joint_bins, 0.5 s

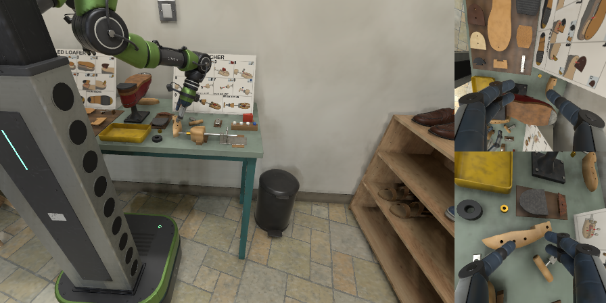R joints 38 -18 94 1 -105 -54, 277 -276 876, 31 44 -84, 93 5 36, 47, tips 0 -32 146, 12 31 147, -12 31 146. L joints -20 -8 125 -13 -79 -161, 439 118 1093, 0 0 -100, 100 2 0, 50, tips 0 34 145, 12 -33 147, -12 -33 147. Torso joints 833. Base. Camera -580 -518 1265, 83 3 -56, 5 -100 2

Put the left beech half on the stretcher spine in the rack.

120 124 133 149 115 213 95 128 128 128 128 128 128 128 128 128 128 128 128 128 128 128 102 128 128 128 128 128 128 128 128 128 128 128 128 128
